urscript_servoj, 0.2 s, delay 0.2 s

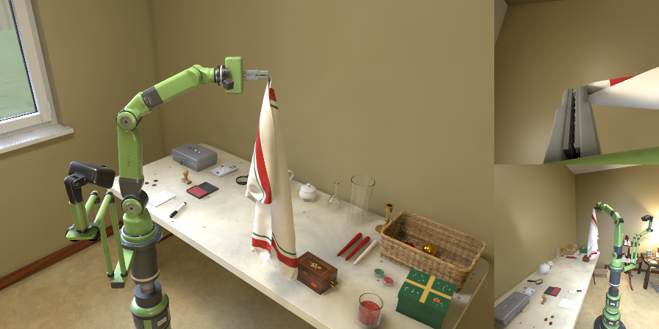R joints 6 -1 64 -2 29 68, 485 -41 822, 100 -7 3, 2 -18 -98, 2. Camera 363 -1301 1153, 3 89 -45, 100 -4 0
servoj([0.1022, -0.0168, 1.1238, -0.0407, 0.5056, 1.1868])
rq_move(251)

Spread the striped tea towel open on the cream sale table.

servoj([0.1151, 0.0014, 1.1285, -0.0503, 0.4547, 1.2191])
rq_move(247)
